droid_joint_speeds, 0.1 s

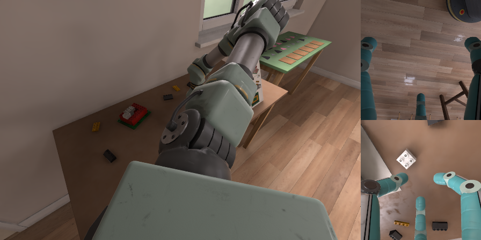R joints 45 119 -98 103 -87 47 143, 86 -654 854, 0 0 -100, 100 1 0, 48, tips 0 -32 147, 28 16 146, -28 16 147. L joints 110 39 66 113 -70 -115 -27, 51 607 1086, 0 0 -100, 0 -100 0, 142, tips 0 82 147, 71 -41 147, -71 -41 147. Torso joints 368. Base. Head -78 47. Camera 39 -78 1402, 14 -66 -73, -98 -21 0

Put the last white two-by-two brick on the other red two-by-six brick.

[0.13, -0.09, -0.28, -0.09, 0.03, -0.17, 0.70, 0.66, 0.000, 0.000, 0.000, 0.000, 0.000, 0.000, 0.000, 0.000, 0.000, 0.01, 0.00, -0.01, -0.01, -0.01, -0.01, 0.01, 0.00, 0.000, 0.000, 0.000, 0.000, 0.000, 0.000, 0.000, 0.000, 0.000, -0.005, 0.000, 0.000, 0.00, 0.00, 0.00]
